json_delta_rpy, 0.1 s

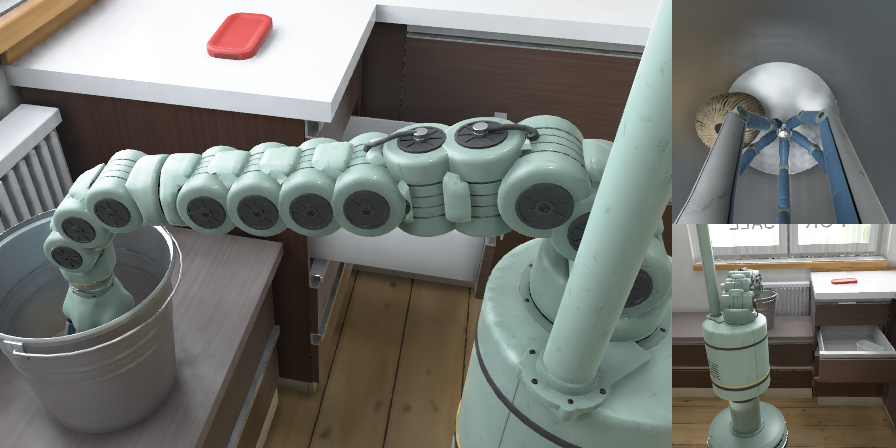R 491 483 600, 8 3 -100, -98 -18 -9, 19, tips 0 -15 190, 14 -4 190, 9 13 190, -10 13 191, -15 -5 191. Camera -247 540 1430, 65 -42 -63, -54 -84 1

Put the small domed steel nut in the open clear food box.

{"arm": {"position": {"x": 0.5, "y": 0.8, "z": 19.7}, "grip": 0.02}}
